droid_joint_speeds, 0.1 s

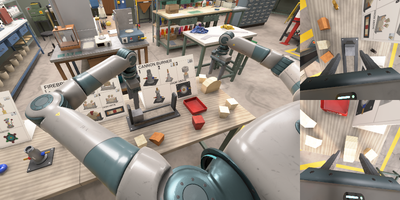R joints 73 54 -60 85 -102 104 -63, 650 -447 134, 0 0 -100, 100 0 0, 78. L joints 91 38 -84 104 92 -96 -22, 601 188 176, 0 0 -100, 100 5 0, 80. Torso joints 731. Base. Camera 51 313 693, 68 -28 -68, -41 -91 -4

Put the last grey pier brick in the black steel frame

[0.00, 0.00, 0.00, 0.00, 0.00, 0.00, 0.00, 0.39, 0.04, 0.28, 0.04, 0.03, 0.02, -0.06, 0.25, 0.38, 0.000, 0.000, 0.000, 0.00]
